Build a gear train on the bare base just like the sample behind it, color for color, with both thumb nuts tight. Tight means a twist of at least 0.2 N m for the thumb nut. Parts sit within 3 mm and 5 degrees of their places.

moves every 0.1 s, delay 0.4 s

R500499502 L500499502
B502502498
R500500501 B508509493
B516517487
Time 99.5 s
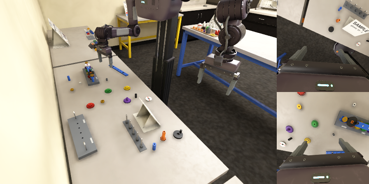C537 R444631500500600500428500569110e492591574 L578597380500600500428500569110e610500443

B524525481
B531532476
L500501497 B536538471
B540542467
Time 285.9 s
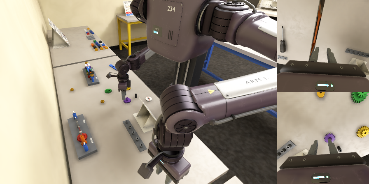C537 R482664451500600500506500600038e549585507 L520628305499600500440500580028e590536309

R515515517500500500507e514487491
R507519508e504501491
R502518503e498507496
R500513502e497507498
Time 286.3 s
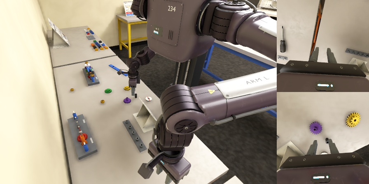C537 R495666462500600500506500600039e561572506 L520628305499600500440500580028e589536309

R500507501e498504499
Re499502500
hold
hold
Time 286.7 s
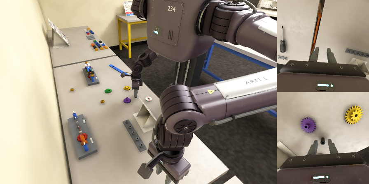C537 R497674465500600500506500600036e564570502 L520629305500600500440500580028e589536309

hold
hold
hold
R500500501500500500464
hold
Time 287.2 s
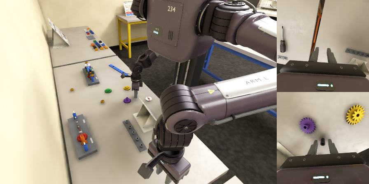C537 R498674465500600500506500600036e564571502 L520628305499600500440500580028e589536309

hold
hold
hold
hold
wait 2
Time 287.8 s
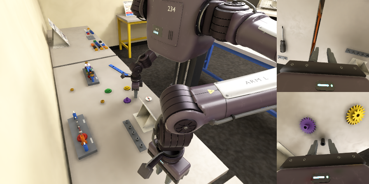C537 R498674465500600500506500600035e564571503 L520628305499600500440500580028e589536309

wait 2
R500495501
R500489501
R500484501
R499480501
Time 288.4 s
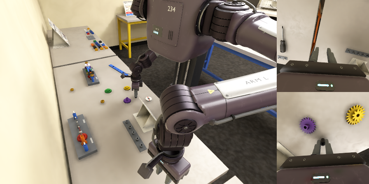C537 R498674465500600500506500600015e564571503 L520628305499600500440500580028e589536309

R494478497
R487478490500501500500
R478484483
R470490477500502500500
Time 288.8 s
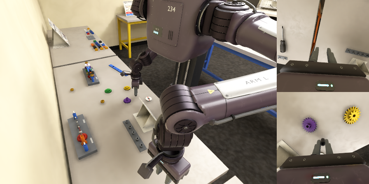C537 R497669465500600500506500600015e565569504 L520628305499600500440500580028e589536309

R466493475
R466494474500502500500
R467494474
R467493474499502500500
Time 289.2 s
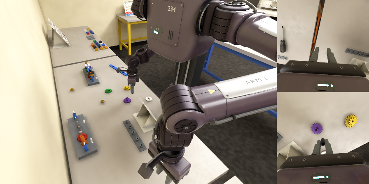C537 R488660457500600500509500600015e555576509 L520628305499600500440500580028e589536309

R467493475499502500500
R467493475500502500500
R467493475500502500500
R466493474499502500500
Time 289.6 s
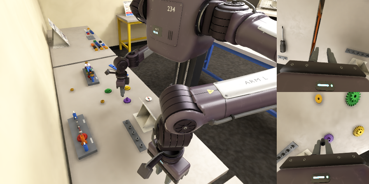C537 R474658447500600501511499599015e543589507 L520628305500600500440500580028e589536309

R467493474499502501500
R467493475500502501500
R467494475500502500500
R467494474
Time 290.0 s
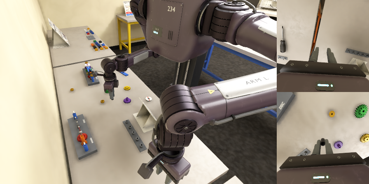C537 R457654433500600500514500599015e524603493 L520628305500600500440500580028e590536309

R467493473499502500500
R467493474
R467495474500501501500
R468497475500501501500
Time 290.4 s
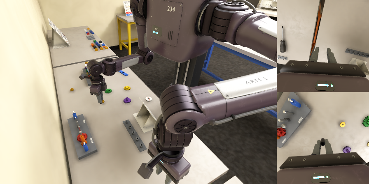C537 R442652421500600501517499599015e509608481 L520628305499600500440500580028e590536309

R471499477
R475501480499501500500
R480501485
R483501488
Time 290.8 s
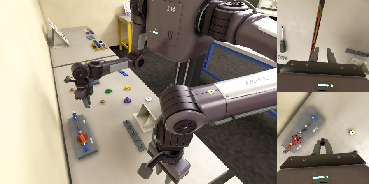C537 R429650410500600501519499598015e498608471 L520628305499600500440500580028e590536309

R487501491
R491500494
hold
hold
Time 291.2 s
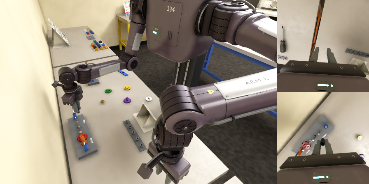C537 R417651401500600500520500598015e487604458 L520628305499600500440500580028e590536309

hold
hold
R500500501
hold
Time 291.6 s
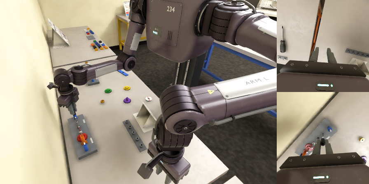C537 R415651399500600500520500598015e485603456 L520628305499600500440500580028e590536309

R500499501
hold
hold
hold
hold
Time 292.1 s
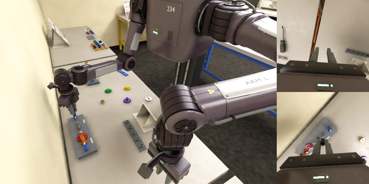C537 R415651399500600500520500598015e485603456 L520628305499600500440500580028e590536309

R500501501
R500503502
R500504502
R501505502
R501505501
R500504501
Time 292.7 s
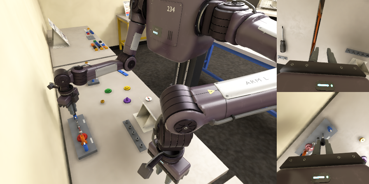C537 R415652399500600500520500598015e485603456 L520628305499600500440500580028e590536309

R500503502
R500504502
R500504501
R500503501
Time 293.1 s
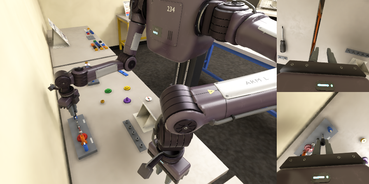C537 R415654399500600500520500598015e485603456 L520628305499600500440500580028e590536309

hold
R500501502
R500502502
R501502501
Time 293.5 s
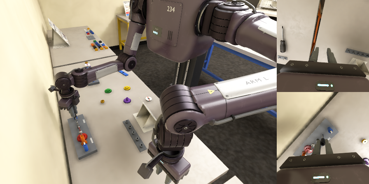C537 R415656399500600500520500598015e485603456 L520628305499600500440500580028e590536309

R501501501
R500501501
R500501502
R500501502
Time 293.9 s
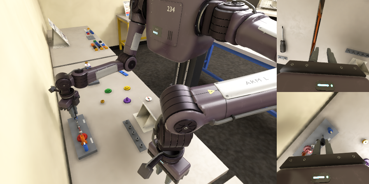C537 R414657399500600500520500598015e485603456 L520628305499600500440500580028e590536309

R501503501
R501504501
R500504501
R500505502
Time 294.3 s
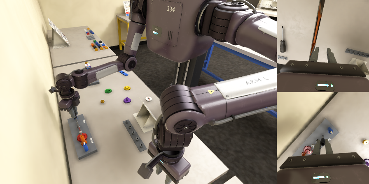C537 R414657399500600500520500598015e486603456 L520628305499600500440500580028e590536309

R500504501
R501504501
R501504502
R501505502
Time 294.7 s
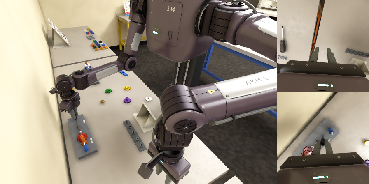C537 R414659399500600500520500598015e486603455 L520628305499600500440500580028e590536309

R500505501
R500505501
R500504501
R500504502
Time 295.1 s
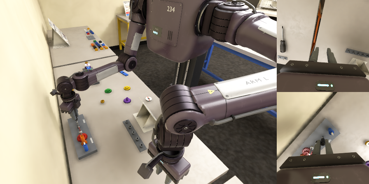C537 R415662399500600500520500598015e486603455 L520628305499600500440500580028e590536309

R500504502
R500505501
R500504501
R500504501
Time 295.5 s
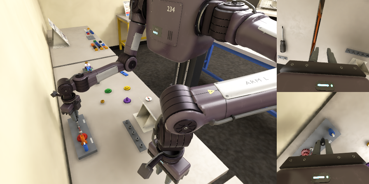C537 R415664399500600500520500598015e486603455 L520628305499600500440500580028e590536309

R501504502
R501504502
R501504501
R500503501
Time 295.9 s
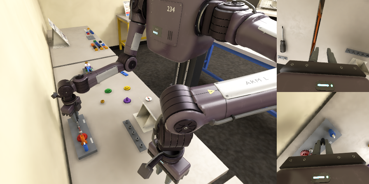C537 R414667399500600500520500598015e486603454 L520628305499600500440500580028e590536309

R500502501
R501501501
R501501501
R500502502
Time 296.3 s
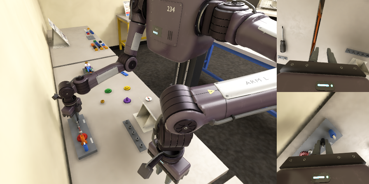C537 R415668399500600500520500598015e486603454 L520628305499600500440500580028e590536309

hold
R500501501
R501502501
hold
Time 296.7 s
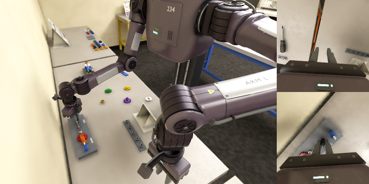C537 R415669399500600500520500598015e486603454 L520628305499600500440500580028e590536309

R500500501
hold
hold
hold
hold
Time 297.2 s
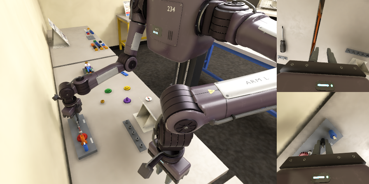C537 R415669399500600500520500598015e486603454 L520628305499600500440500580028e590536309

hold
R501500502500500500515
R501500502500500500508
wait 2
R500499501
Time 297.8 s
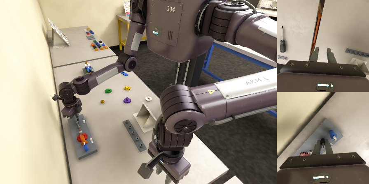C537 R414669399500600500520500598015e486603454 L520628305499600500440500580028e590536309

hold
hold
hold
R500494501
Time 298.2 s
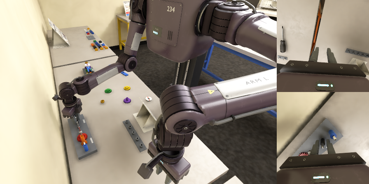C537 R415670400500600500520500598023e486603454 L520628305499600500440500580028e590536309

R500488501
R500482501
R501477502500500500504
R505474506500498500500
R512475512500495500500
R522487521500491500500
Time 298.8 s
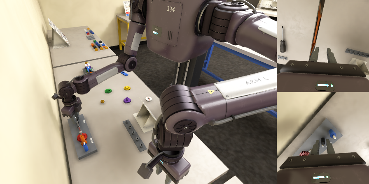C537 R415666399500600500520500598023e486603455 L520628305499600500440500580028e590536309

R531500529500487500500
R535506533500485500500
R535507533500485499505
R535508532501485499500
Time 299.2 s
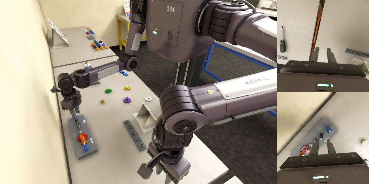C537 R417656402499600500517500599027e488604458 L520629305500600500440500580028e590536309

R536508532501485500500
R535508532500485500500
R534508532500486499505
R535507532500485499500
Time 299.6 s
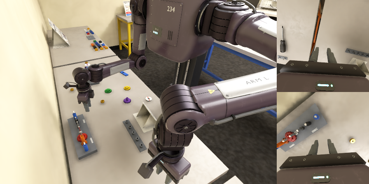C537 R432657415499600500495500600032e503608471 L520628305499600500440500580028e590536309

R535505533500485500503
R534505532500485500500
R533505531500484500500
R530504529500485500500
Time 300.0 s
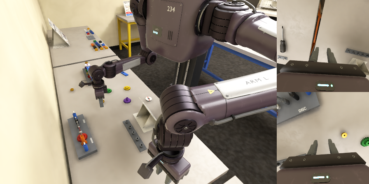C537 R450661430500600500470500595037e524605486 L520628305499600500440500580028e590536309

R527503527500487500504
R522503522500490500500
R518503518500492500500
R514502514500494500500
